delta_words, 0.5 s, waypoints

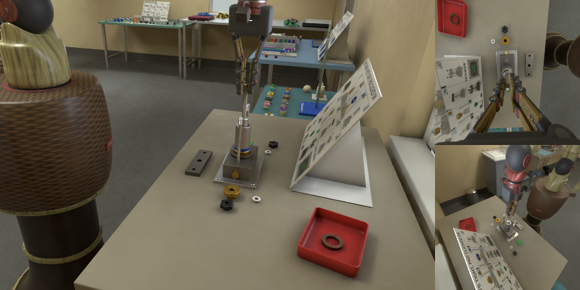R 76 222 775, 0 100 0, -97 0 26, 10. Base. Camera 1263, 1 44 90, 100 -3 0

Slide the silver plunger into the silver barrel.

R down 12 away 2 tipaway 0 close 10 B500500500
